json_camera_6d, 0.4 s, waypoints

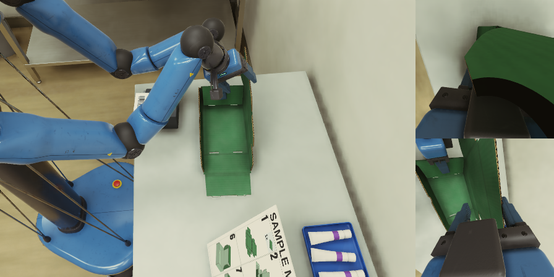R 89 -156 909, 50 25 83, 85 -29 -43, 70. L 50 -161 1149, 15 79 60, 3 60 -80, 36. Base. Camera 1827, 0 -52 -86
{"right": {"position": [0.089, -0.156, 0.909], "rotation": [-0.131, -0.925, 0.358, 0.855, -0.288, -0.432], "gripper": 0.070}, "left": {"position": [0.050, -0.161, 1.149], "rotation": [0.988, -0.137, -0.070, 0.026, 0.600, -0.800], "gripper": 0.036}, "base": [0.000, 0.000, 0.000]}

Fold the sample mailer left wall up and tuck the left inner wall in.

{"right": {"position": [0.089, -0.156, 0.909], "rotation": [-0.131, -0.925, 0.358, 0.855, -0.288, -0.431], "gripper": 0.070}, "left": {"position": [0.052, -0.158, 1.156], "rotation": [0.993, -0.101, -0.057, 0.031, 0.708, -0.706], "gripper": 0.027}, "base": [0.000, 0.000, 0.000]}
